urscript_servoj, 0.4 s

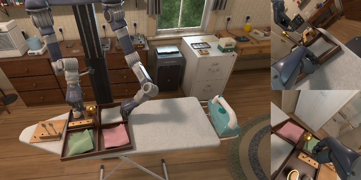R joints -22 19 -11 95 -14 -80 28, 487 -4 1031, 0 0 -100, 100 9 0, 0, tips 15 40 124, 23 54 126, 6 53 125, -10 42 56, -22 41 51. L joints 41 28 -32 57 58 -95 -107, 446 233 906, 0 -14 -99, 1 99 -14, 1, tips 15 -40 124, 20 -55 126, 4 -55 125, -13 -54 122, -28 -51 108. Torso joints 772. Base. Camera 1123 263 1649, -77 3 -64, 8 100 -5
servoj([-0.3899, 0.3269, -0.1989, 1.6545, -0.2361, -1.3989, 0.4813]) # right
rq_move(255) # right
set_thumb([0.015, 0.040, 0.124]) # right
set_index([0.023, 0.054, 0.126]) # right
set_middle([0.006, 0.053, 0.125]) # right
set_ring([-0.010, 0.042, 0.056]) # right
set_little([-0.022, 0.041, 0.051]) # right
servoj([0.7186, 0.4902, -0.5524, 0.9976, 1.0039, -1.6504, -1.8632]) # left
rq_move(253) # left
set_thumb([0.015, -0.040, 0.124]) # left
set_index([0.020, -0.055, 0.126]) # left
set_middle([0.004, -0.055, 0.125]) # left
set_ring([-0.013, -0.054, 0.122]) # left
set_little([-0.028, -0.051, 0.108]) # left
set_torso([0.772])
set_base([0.000, 0.000, 0.0000])

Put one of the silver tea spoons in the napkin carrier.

servoj([-0.4012, 0.3316, -0.2047, 1.6420, -0.2424, -1.3941, 0.4994]) # right
set_thumb([0.017, 0.056, 0.118]) # right
set_index([0.022, 0.046, 0.122]) # right
set_middle([0.006, 0.046, 0.122]) # right
set_little([-0.021, 0.041, 0.051]) # right
servoj([0.7185, 0.4908, -0.5521, 0.9968, 1.0045, -1.6503, -1.8639]) # left
rq_move(255) # left
set_thumb([0.017, -0.059, 0.116]) # left
set_index([0.020, -0.039, 0.119]) # left
set_middle([0.004, -0.052, 0.123]) # left
set_ring([-0.013, -0.052, 0.121]) # left
set_little([-0.027, -0.051, 0.108]) # left
set_base([0.000, 0.000, -0.0001])
